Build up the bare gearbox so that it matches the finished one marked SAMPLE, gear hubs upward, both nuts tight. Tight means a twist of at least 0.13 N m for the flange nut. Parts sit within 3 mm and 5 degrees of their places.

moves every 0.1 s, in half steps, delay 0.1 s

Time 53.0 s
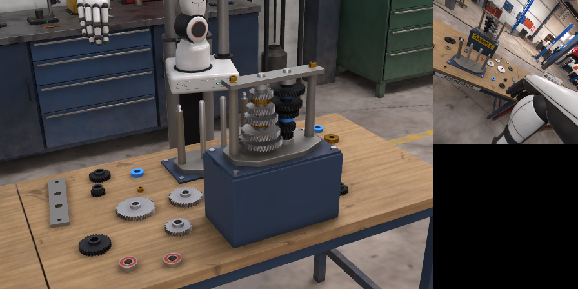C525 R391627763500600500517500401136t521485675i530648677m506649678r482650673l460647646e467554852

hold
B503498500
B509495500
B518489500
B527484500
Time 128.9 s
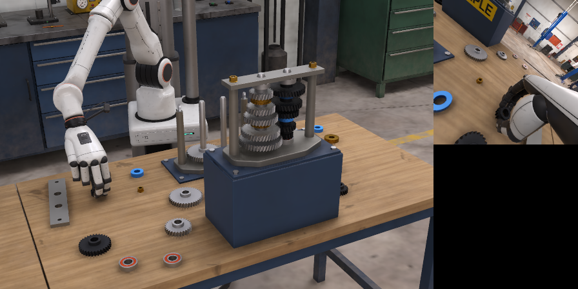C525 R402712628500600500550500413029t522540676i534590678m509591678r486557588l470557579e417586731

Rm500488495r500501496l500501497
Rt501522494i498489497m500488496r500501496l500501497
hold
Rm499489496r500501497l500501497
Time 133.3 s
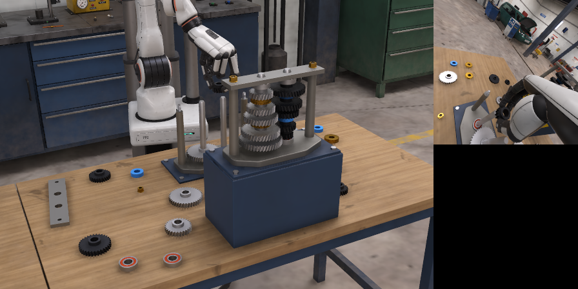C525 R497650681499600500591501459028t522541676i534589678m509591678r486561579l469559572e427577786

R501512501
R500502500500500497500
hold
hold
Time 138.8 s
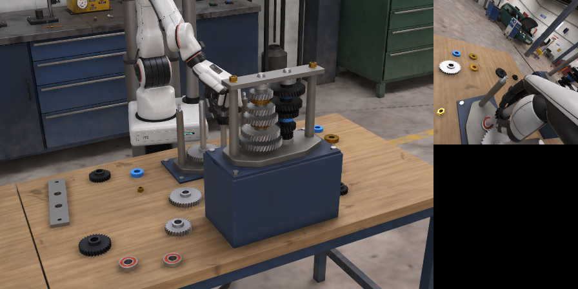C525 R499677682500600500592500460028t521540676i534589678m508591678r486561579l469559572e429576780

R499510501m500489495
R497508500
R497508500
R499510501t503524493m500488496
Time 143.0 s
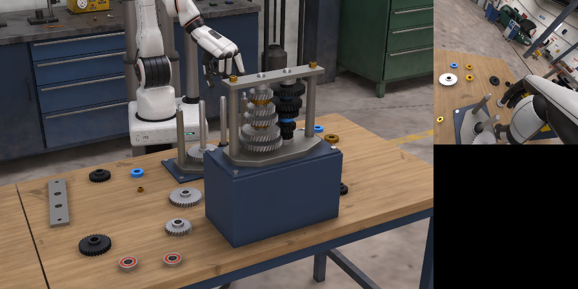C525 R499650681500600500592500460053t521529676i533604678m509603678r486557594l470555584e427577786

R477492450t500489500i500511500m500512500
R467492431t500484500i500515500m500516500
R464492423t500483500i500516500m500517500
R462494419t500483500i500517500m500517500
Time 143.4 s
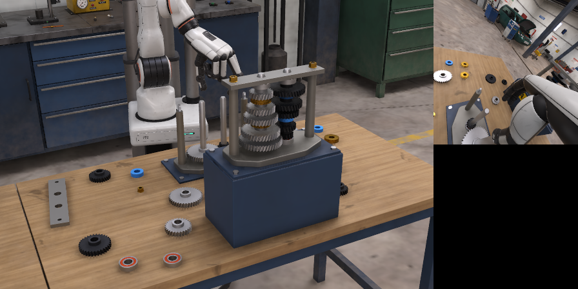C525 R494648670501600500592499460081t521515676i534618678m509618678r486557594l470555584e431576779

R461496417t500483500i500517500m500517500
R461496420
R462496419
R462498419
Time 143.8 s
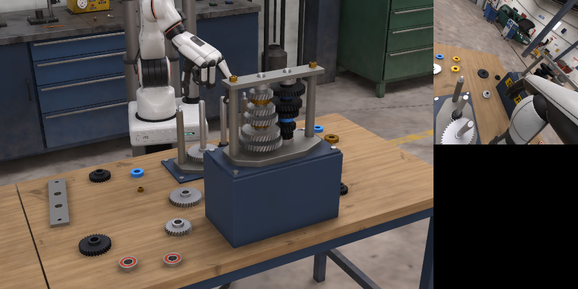C525 R486647652501600501592500460120t521496676i534637678m509637678r486557594l470555584e435576764

R462500419
R462502416
R464504420
R464516423
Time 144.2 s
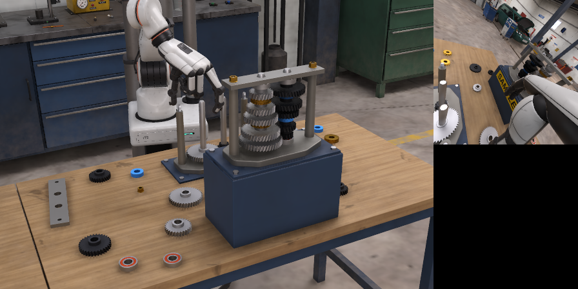C525 R478647633500600501592500460121t521495676i534637678m509638678r486557594l470555584e436578747

R466532430
R471554445
R479572463
R489584482
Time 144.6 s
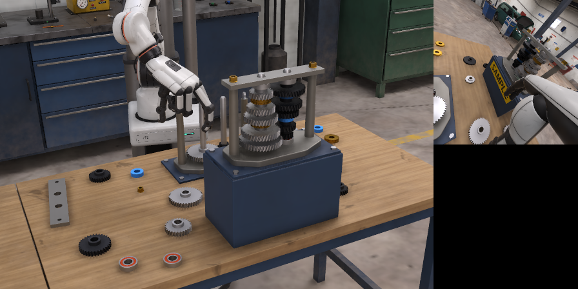C525 R471657619501600501592500460121t521495676i534637678m509638678r486557594l470555584e435584732

R497590497
R500592503
R500590506
R500590506
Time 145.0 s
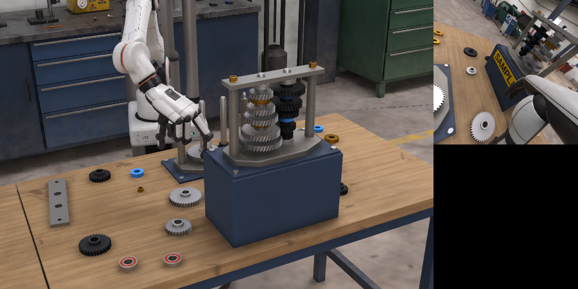C525 R470676617500600501592500460121t521495676i534637678m509638678r486557594l470555584e435586727

R500590506
R502582504
R501576501
R501562501
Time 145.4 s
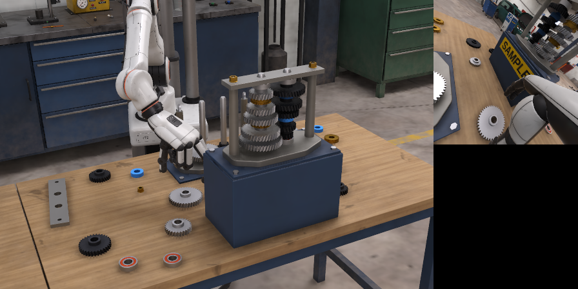C525 R470696618500600501592500460121t521495676i534637678m509638678r486557594l470555584e435589722

R500550503
R499536504
R499526504
R499512501
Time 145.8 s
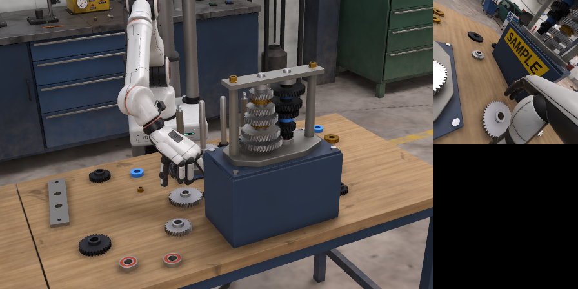C525 R470706618500600500592500460121t521495676i534637678m509638678r486557594l470555584e435592718

R499502501500500500500
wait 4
R500498503
hold
hold
hold
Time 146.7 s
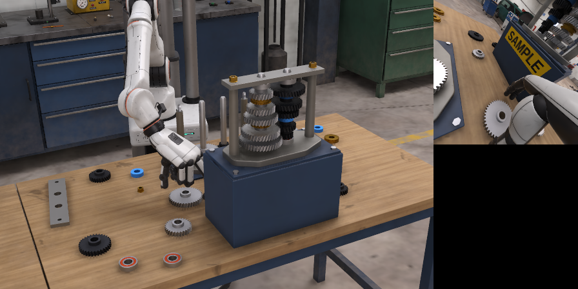C525 R471707618500600500592500460121t521495676i534637678m509638678r486557594l470555584e435592717

R499504501
R497510503
R497514503
R497514503
R499510501
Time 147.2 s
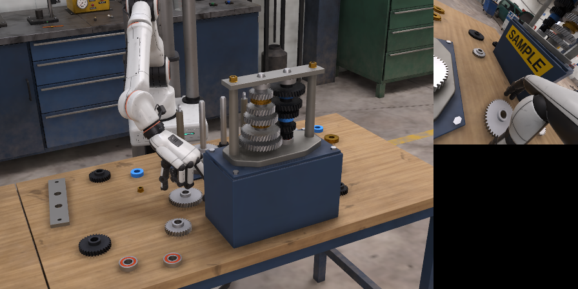C525 R470710618500600500592500460121t521495676i534637678m509638678r486557594l470555584e435593716

R499506501
R499502501
hold
R499500501
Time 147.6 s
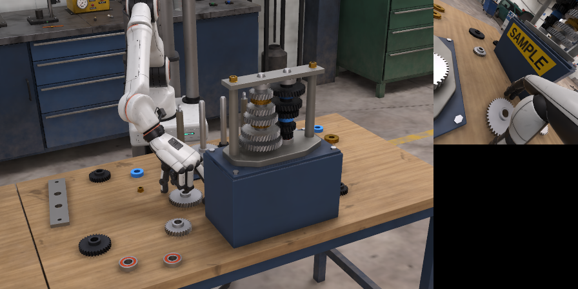C525 R470712618500600501592500460121t521495676i534637678m509638678r486557594l470555584e435593715

hold
hold
hold
Rt500506500i500496500m500494500
Rt500512500i500490500m500488500
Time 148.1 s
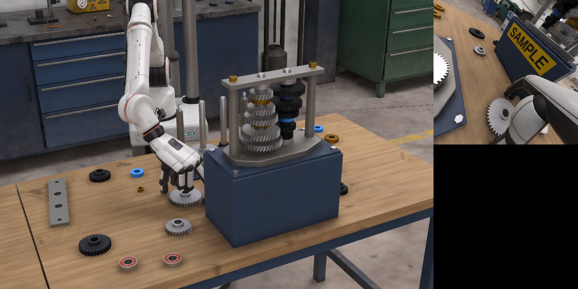C525 R470712618500600500592500460120t521496676i534637678m509638678r486557594l470555584e435593715

Rt500512500i500490500m500488500
Rt500512500i500490500m500488500
Rt500512500i500490500m500489500
Rt500504500i500490500m501500500
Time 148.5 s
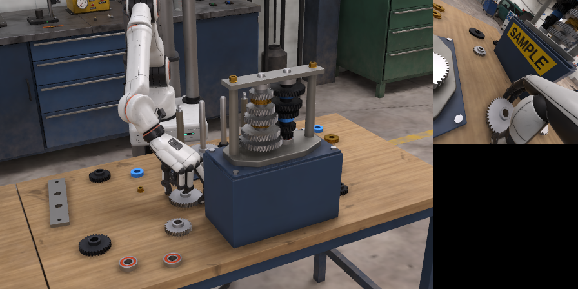C525 R470712618500600500592500460092t521510677i533624678m509623678r486557594l470555584e435593715

Rt500506500i500501500m500497500r500500499
Rt501521499i499495500m500490499r500500496l501501497
Rt502535496i499487499m499482497l501501496
Rt502537495i499484499m500481496r500500496
Rt502539494i499481499m500477496r500500496l501501496
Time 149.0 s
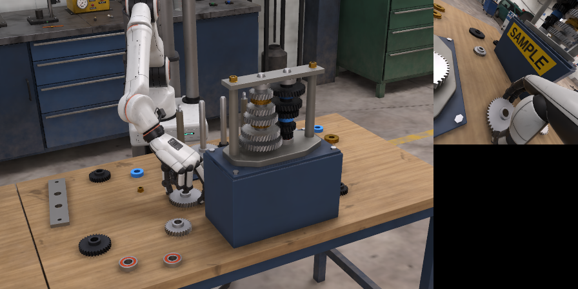C525 R470712618500600500592500460088t521513677i534621678m508623678r486557590l470556581e435593715

Rr500500496
Rr500501496l500501497
R501498501499500499500r500501496l500500497
Rm500479496r500501496l500501497
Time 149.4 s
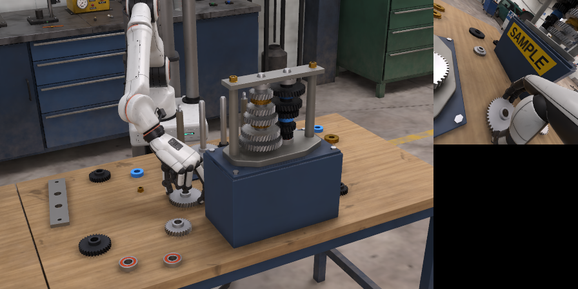C525 R470712618500600501592500460087t521513677i534621678m509622678r486558585l470558577e435593715

Rt502538495i498484499r500501496l500501497
hold
Rt502536495m500480497r499502498l500501498
Ri498485499
R499490501m500481497r499502499
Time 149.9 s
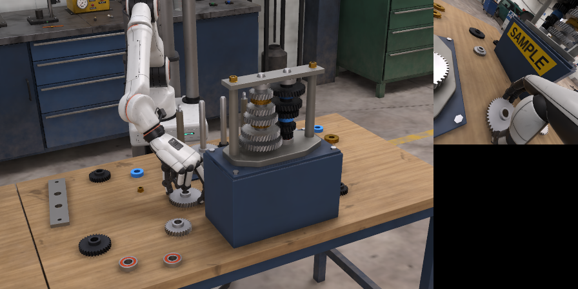C525 R470712618500600500592500460087t521512677i534620678m509622678r486560580l469559573e435593715

R499474501t502535495
R499454501r500501499
R499438501t502534495i499483499m500479497
R499428504t499482503i501503500m500505502r500496514l501496512
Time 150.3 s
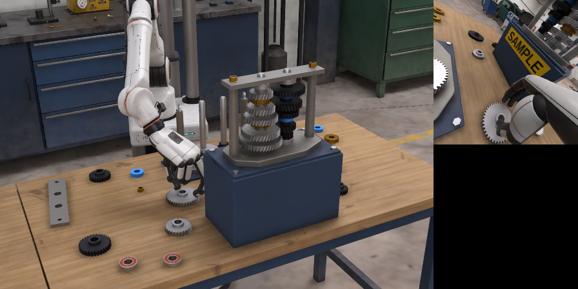C525 R470705618500600500592500460041t523543673i532607677m509605675r486561580l469559572e435592718

R497416503t498472505i501510501m500513503
R499518499
R500558500500500500500
R500538503
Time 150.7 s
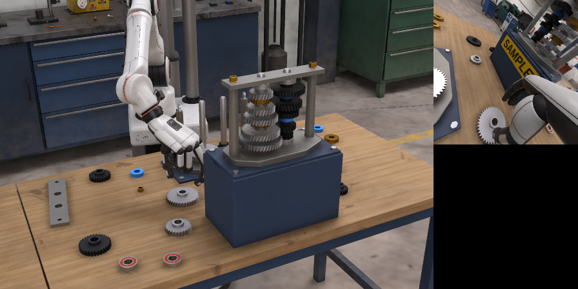C525 R470702619500600500592500460074t521519677i533615678m509615678r486557594l470555584e435589721

hold
hold
R496504502t500497500i500503500m500502500
R492506503501500501500t500491500i500508500m500508500
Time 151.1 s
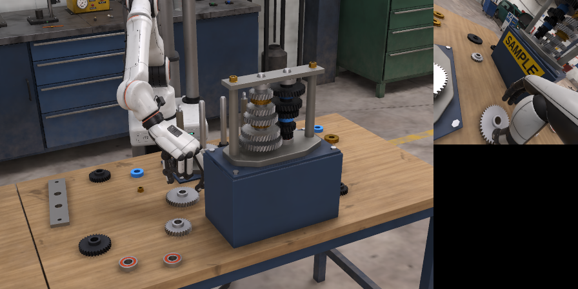C525 R470702618501600499592499460076t521518677i533615678m509616678r486557594l470555584e435590720

R489508504t500486500i500513500m500513500
R489510504t500484500i500516500m500516500
R492514503t500486500i500514500m500514500
R495516503
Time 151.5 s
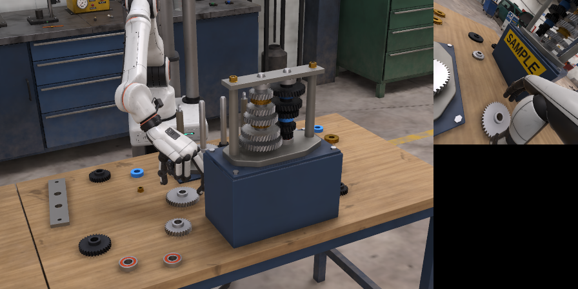C525 R468704619500600500592500460110t521501677i533632679m509632678r486557594l470555584e435591719

R497516503
R499514501
R499510501
R499508501
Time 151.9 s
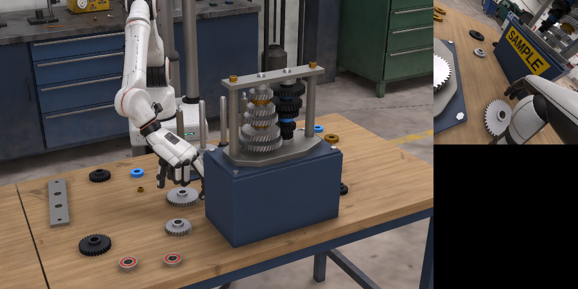C525 R468708619500600500592500460121t521495677i533638678m509637678r486557594l470555584e435592718

hold
hold
hold
R501500501
hold
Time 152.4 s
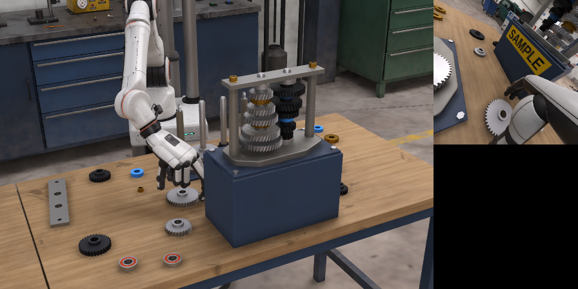C525 R468709619500600500592500460121t521495677i533638678m509637678r486557594l470555584e435592717

R500502500
R499502501
R499502501
R499502501
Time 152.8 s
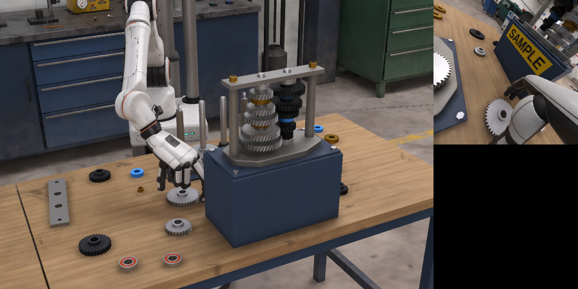C525 R468710619500600500592500460121t521495677i533638678m509637678r486557594l470555584e435592717

R499502501
R499502501
R499502501
R499502501
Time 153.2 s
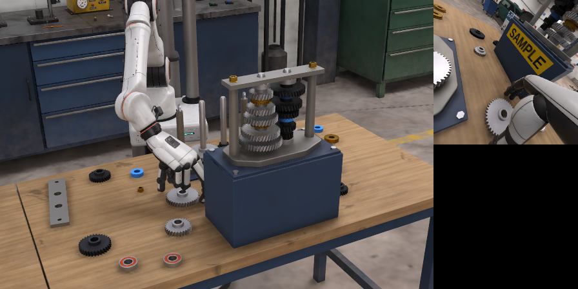C525 R468710618500600500592500460121t521495677i533638678m509637678r486557594l470555584e435593716

R500502503
R500502503
R499502501
R499502501
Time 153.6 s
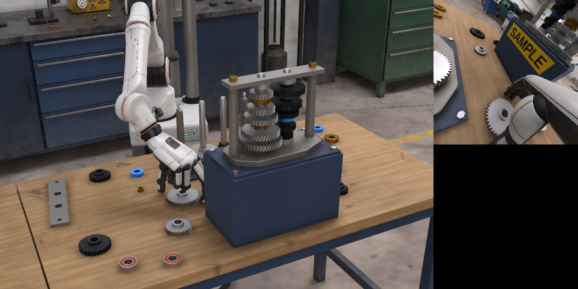C525 R468711619500600500592500460121t521495677i533638678m509637678r486557594l470555584e435593716

hold
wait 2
R500500500
R499502501499500499500
R499502501
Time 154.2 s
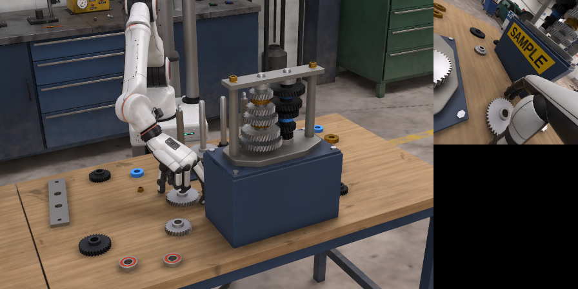C525 R468712619500600500592500460121t521495677i533638678m509637678r486557594l470555584e435593716

R499502501
hold
R499502501
Rt500499500i500501500
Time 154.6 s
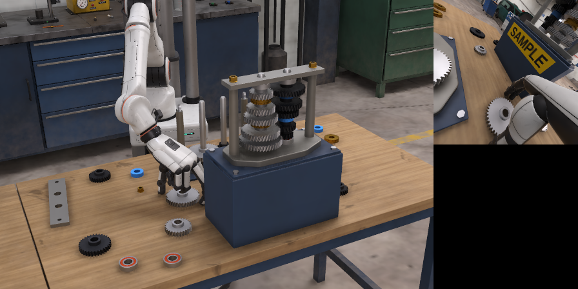C525 R468712618501600499592499460121t521495677i533638678m509637678r486557594l470555584e434593716

R500502503t500504501i500498500m500497500r500501498l500500499
Rt500510501i500495500m500494500r500500496l501500496
Rt501514502i500493501m500492500r500500496l501501496
Rm500494500r500500496l501501496
Rt500507500i500499500m500499500r500501496l501501496
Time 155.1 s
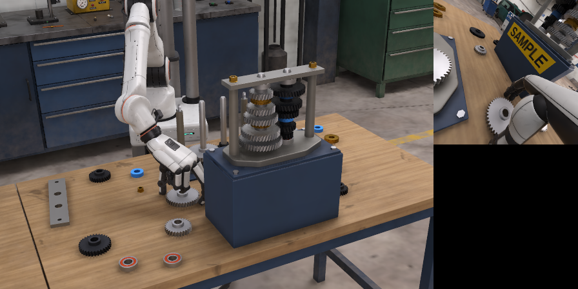C525 R468712618501600499592499460111t521501678i533633679m509632678r486557590l470556581e434593716

Rt500501499i500502499m500503500r500501496
Rt500498499i500503499m500504500r500501496l500501497
Rt500496500i500503500m500505501r500501496l500501497
Rt500496500i500502500r500502498l500501499
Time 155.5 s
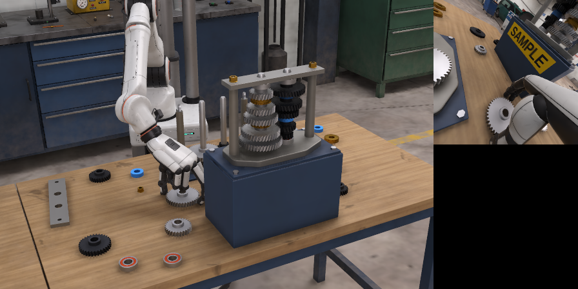C525 R468712618500600500592500460108t521503678i533633678m509632677r486558585l470557577e435593716

Rt500496499i500502500m500503500r500501501l500500501
Rt500509500i500493500m500494500r500500503l500499503
R499502501503500500500t501523500i499486500m500487499r500500502l500499502
Rt502537499i499481501m500480499r500501499l500500499
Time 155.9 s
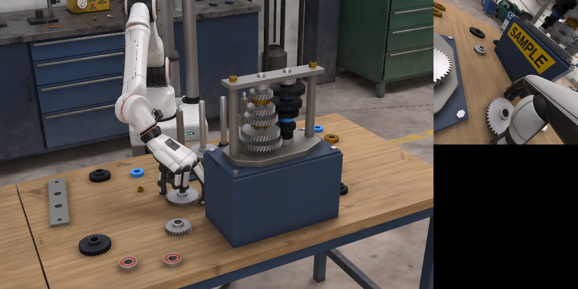C525 R468712618501600499592499460112t521501677i534634679m509633678r486559585l470557577e434593716

R500502503t502537497i499482500m500481498r500501496l501501497
R503500503t502534495i499483499m499482498l501501497
Rt502534495i499483498m499481497r499501496l500501497
Rt502535495i499483499l500501498
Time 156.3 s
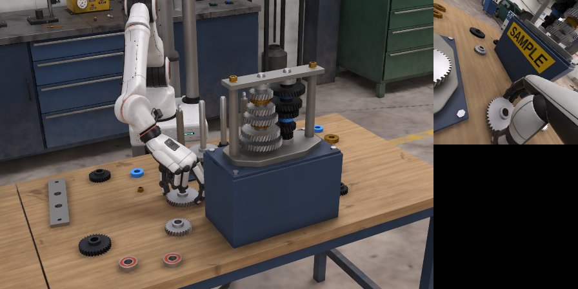C525 R468712618500600501592500460088t521513678i533622679m509622677r486560582l470558575e434593715

Rm500482497r499501498
Rl500501499
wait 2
R500496503
R500494503
R500488500
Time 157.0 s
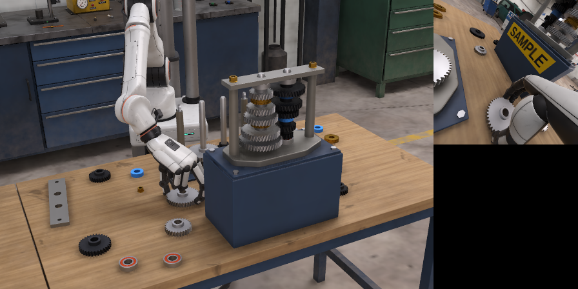C525 R468712619501600501592500460087t521513677i533621678m508622677r485561580l468560572e434593715

R500480500
R500468500
R499458501
R499440501
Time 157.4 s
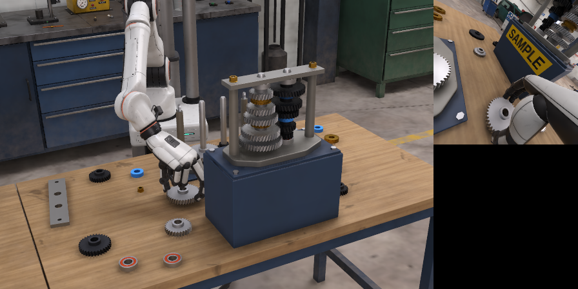C525 R468709619501600501592499460087t522513677i533621678m508622677r485561580l468560572e434593716

R499426501
R500414500
R500410500
R500402500
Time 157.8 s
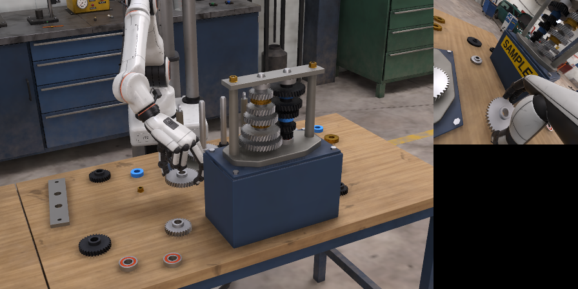C525 R468694618501600500592499460087t522513677i533621678m508622677r485561580l468560572e434589722

R501400501
R501402501
R499406501
R497406503
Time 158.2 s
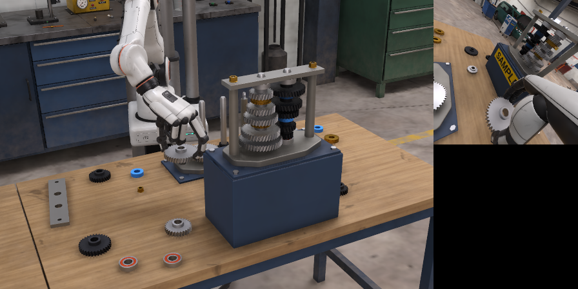C525 R468673618501600500592499460087t522513677i533621678m508622677r485561580l468560572e434585728

R498404506
R502406515
R508414531
R515432556
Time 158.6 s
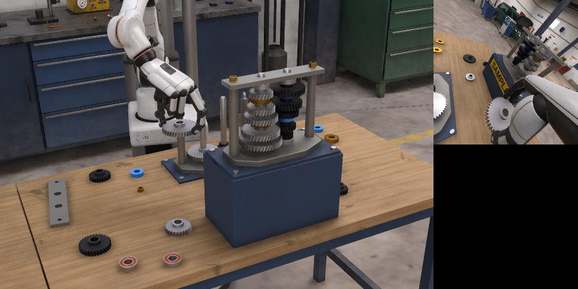C525 R468655621501600500592499460087t522513677i533621678m508622677r485561580l468560572e434583732

R519454575t500535495m501482497r500501499
R521476585500500500500
R521490588
R521496591
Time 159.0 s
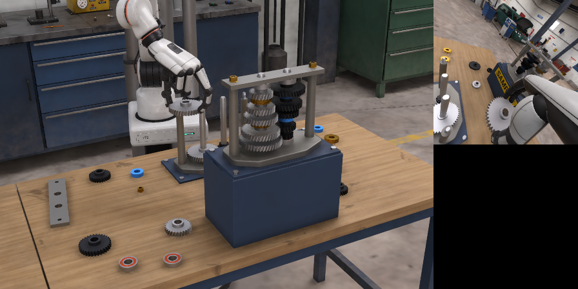C525 R473647637501600499591499460087t521513677i534621678m509622677r485561579l468560572e435578747

R520496589
R521492588
R521492588
R521496585
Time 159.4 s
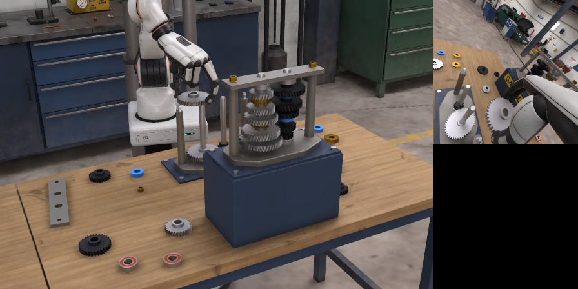C525 R478647656501600499591499459087t521513677i534621678m509622677r485561579l468560572e434576766

R516500576
R514506560
R510512543
R506518527
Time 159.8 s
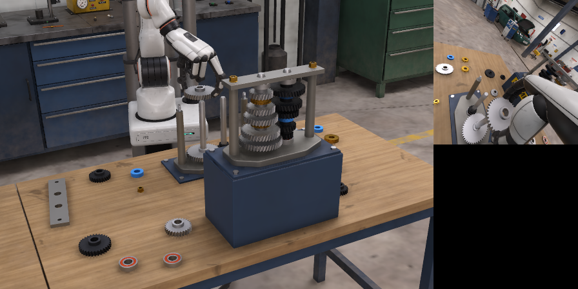C525 R481649671501600499591499460087t521513677i534621678m509622678r485561579l468560572e432577782

R502516513t502535495
R499508504
hold
hold
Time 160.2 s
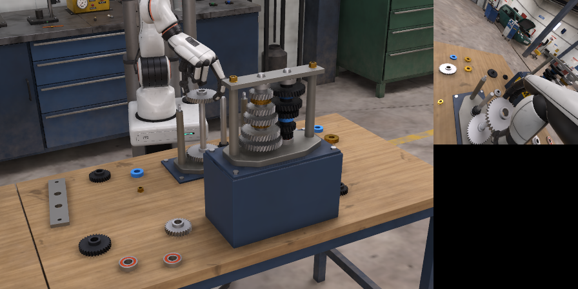C525 R482653674501600500592499460087t521513677i534621678m509622678r485561579l468560572e431577784

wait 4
R499494499
hold
hold
hold
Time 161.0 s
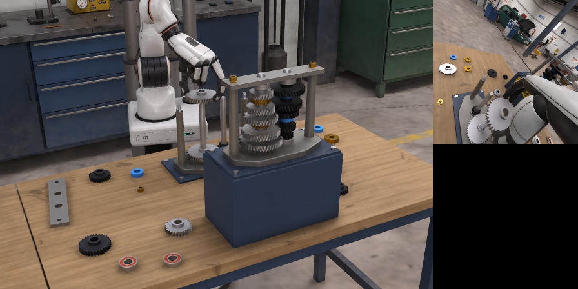C525 R482653673501600500592499460087t521513677i534621678m509622678r485561579l468560572e431577784

R499496501
R497500500
R499504499499500501500t503535496i497483499
R499506499
R499504501
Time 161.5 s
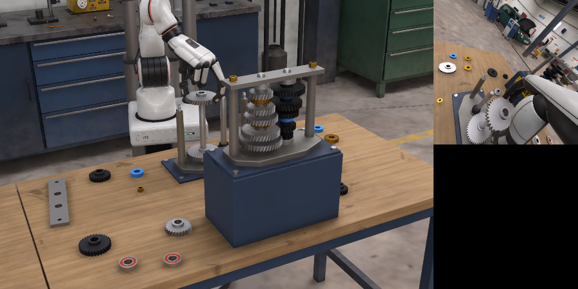C525 R482654673500600500592500460087t522513677i533621678m509622677r485561579l468560572e431577783

R499504501
R499504501
R499504501
R499504501
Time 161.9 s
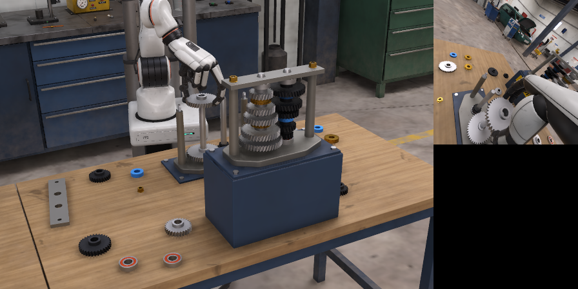C525 R482657673500600500592500460087t522513677i533622678m509622678r485561579l468560572e431577783

R499504501
R497504500
R497502500
R499504501
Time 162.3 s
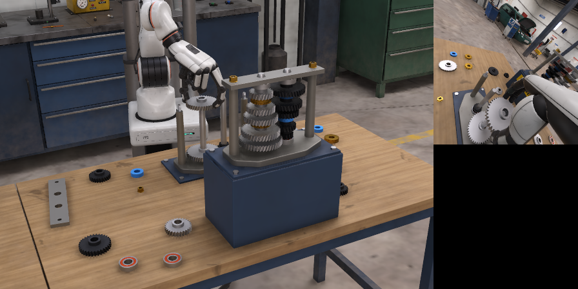C525 R482659673500600500592500460087t522513677i533622678m509622678r485561579l468560572e431577783

R499504501
R499504501t500535495
R497504500
R499504501
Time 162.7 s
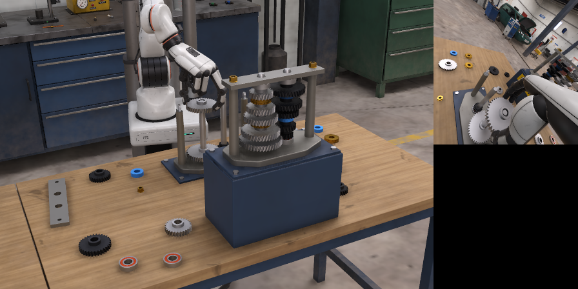C525 R482661673500600500592500460087t522513677i533622678m509622677r485561579l468560572e431577782

R500504500
R499504499
R497506500
R499506501
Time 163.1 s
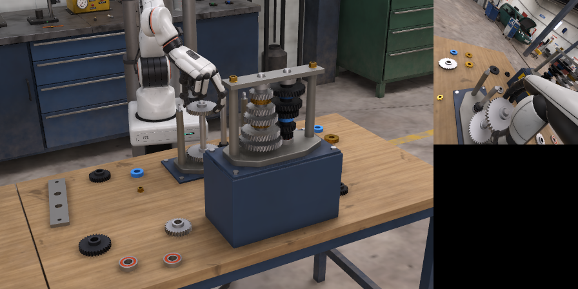C525 R482663673500600500592500460087t522513677i533622678m509622677r485561579l468560572e432577782

R499506501
R497504500
R497504500
R499506499
